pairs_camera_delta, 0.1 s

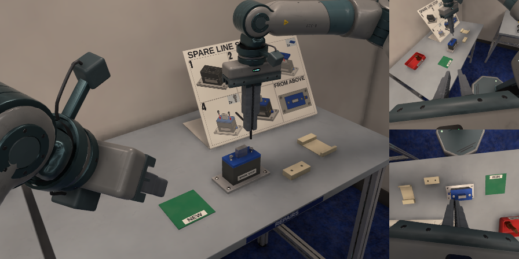R 138 -12 897, 5 87 49, -95 20 -24, 4. L -64 76 498, 33 29 90, 91 16 -39, 24. Base. Camera 586, -5 -87 -49

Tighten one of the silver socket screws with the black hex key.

R: position x=+0 y=+0 z=+0 grip=-4 | L: position x=+1 y=+0 z=+0 | base forward=+0 left=+0 turn_left=+0.0
